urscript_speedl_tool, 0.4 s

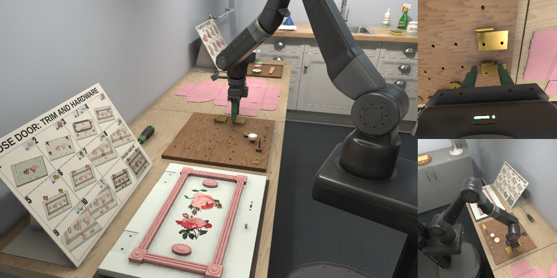R 106 507 1191, 0 100 0, 24 0 97, 47. Base. Camera 545, 0 46 89, 100 0 0

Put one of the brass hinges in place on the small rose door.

speedl(in_tool([0.000, -0.001, 0.033, 0.01, 0.02, 0.02]), a=5)
rq_move(147)
set_base([0.000, 0.000, 0.000])
